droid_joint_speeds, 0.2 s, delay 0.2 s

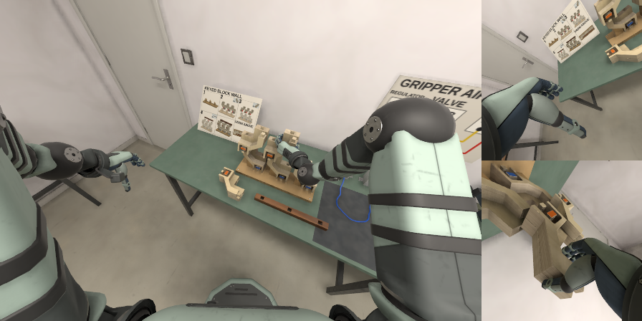R joints 127 3 -5 110 -39 59 -120, 636 -186 280, 90 -40 -16, 41 91 -1, 53, tips 13 6 105, 18 72 106, 4 72 106, -10 72 102. L joints 159 -10 -49 131 -44 -4 -22, 420 334 329, 0 0 -100, -100 0 0, 79, tips 13 7 104, 17 -85 105, 3 -85 106, -11 -86 102. Torso joints 795. Base. Camera 134 2 726, 66 2 -75, 2 -100 0

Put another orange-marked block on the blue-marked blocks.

[0.00, 0.00, 0.00, -0.01, 0.01, 0.00, 0.00, 0.52, 0.000, 0.000, 0.000, 0.000, 0.000, 0.000, 0.000, 0.000, 0.000, 0.000, 0.000, 0.000, 0.00, 0.00, 0.00, 0.00, 0.00, 0.00, 0.00, 0.02, 0.000, 0.000, 0.000, 0.000, 0.000, 0.000, 0.000, 0.000, 0.000, 0.000, 0.000, 0.000, 0.000, 0.000, 0.000, 0.00]
